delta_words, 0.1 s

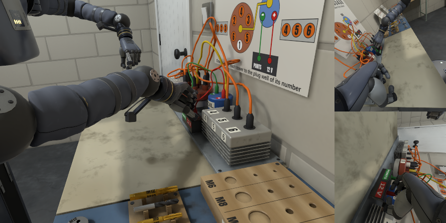R 73 262 617, 76 65 3, -4 0 100, 11, tips 17 28 106, 17 66 108, 6 43 74, -10 40 66, -21 39 59. L -184 179 945, -15 98 -10, -53 0 85, 11, tips 17 -29 106, 18 -65 107, 7 -44 74, -10 -40 66, -22 -39 59. Base. Camera 321, -2 37 93, 100 6 0

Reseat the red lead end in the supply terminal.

R right 0 close 7t500505500i500495500m500500500r500500500l500500500 L right 0 open 1t500500500i500500500m500500499l500500500
